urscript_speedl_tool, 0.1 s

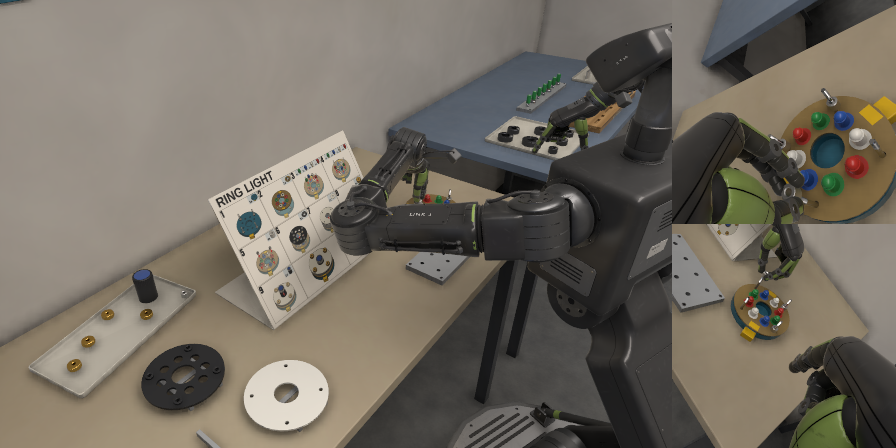R 551 574 1177, -1 100 -1, -97 -1 23, 72, tips 15 -12 123, 15 105 124, 7 44 75, -10 40 66, -21 39 60. L 200 691 1167, 0 100 1, -29 1 -96, 5, tips 15 -35 125, 25 -54 126, 6 -57 126, -10 -43 57, -22 -41 52. Base. Camera 1614, -1 55 83, 100 2 0

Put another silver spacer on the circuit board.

speedl(in_tool([0.000, 0.000, 0.000, 0.00, 0.00, 0.00]), a=5) # right
rq_move(65) # right
set_thumb([0.000, 0.000, 0.000]) # right
set_index([0.000, 0.000, 0.000]) # right
set_middle([0.000, 0.000, 0.000]) # right
set_ring([0.000, 0.000, 0.000]) # right
set_little([0.000, 0.000, 0.000]) # right
speedl(in_tool([-0.006, 0.007, 0.006, 0.13, -0.07, 0.00]), a=5) # left
rq_move(255) # left
set_thumb([0.000, 0.000, 0.000]) # left
set_index([0.000, 0.000, 0.000]) # left
set_middle([0.000, 0.000, 0.000]) # left
set_ring([0.000, 0.000, 0.000]) # left
set_little([0.000, 0.000, 0.000]) # left
set_base([0.000, 0.000, 0.00])
